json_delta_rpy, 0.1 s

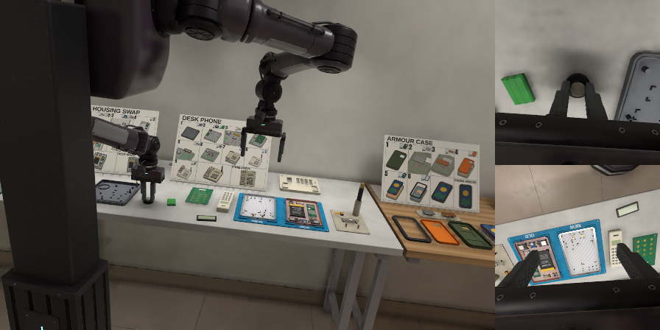R 441 -325 1042, 0 0 -100, 0 100 0, 110. L 472 84 800, 0 0 -100, -10 99 0, 21. Base. Camera -630 -456 1400, 93 15 -34, 19 -98 9

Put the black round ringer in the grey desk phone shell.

{"left": {"position": {"x": -0.2, "y": 1.0, "z": 6.1}, "grip": 0.15}}
